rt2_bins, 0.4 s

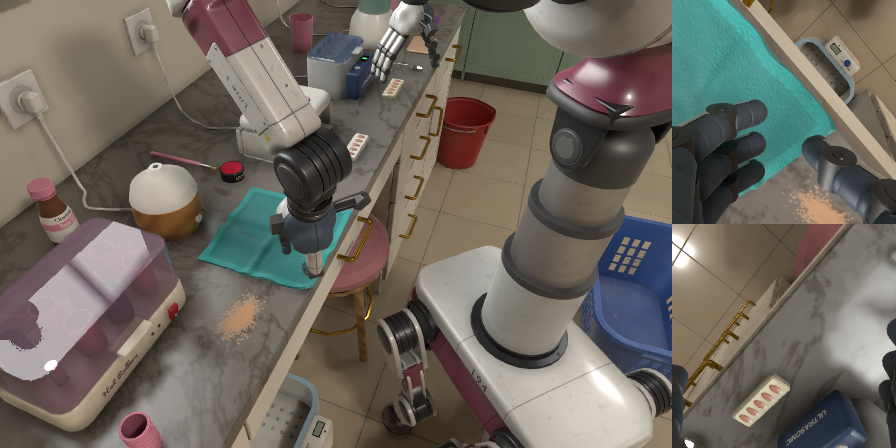R 549 17 915, 0 0 -100, 0 100 0, 126, tips 0 -75 145, 23 74 147, 0 74 147, -23 74 147. L 151 425 843, 29 -2 -96, -96 6 -29, 23, tips 0 21 145, 23 -20 147, 0 -20 147, -23 -20 147. Camera -343 584 1403, 66 -29 -69, -40 -92 0

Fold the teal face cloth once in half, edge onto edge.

0 128 128 128 128 128 128 0 128 128 128 128 128 128 128 128 128 128 128 128 135 136 137 130 146 86 207 128 128 128 128 128 128 128 128 128 128 128 128
